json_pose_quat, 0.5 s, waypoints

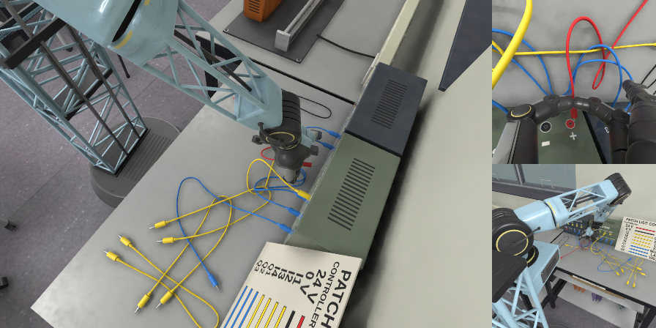R 839 -76 50, 26 27 -93, -4 96 26, 0, tips 0 -12 159, 30 94 176, 0 7 161, -30 94 176. Camera 811 -469 712, -15 44 -89, 93 37 3
{"arm": {"position": [0.839, -0.076, 0.050], "rotation": [0.133, -0.002, 0.982, 0.135], "gripper": 0.000, "thumb": [0.000, -0.012, 0.159], "index": [0.030, 0.094, 0.176], "middle": [0.000, 0.007, 0.161], "ring": [-0.030, 0.094, 0.176]}}

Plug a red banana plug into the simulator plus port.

{"arm": {"position": [0.842, -0.077, 0.046], "rotation": [0.134, -0.004, 0.982, 0.134], "thumb": [0.000, -0.004, 0.154], "index": [0.030, 0.094, 0.177], "middle": [0.000, -0.005, 0.154]}}
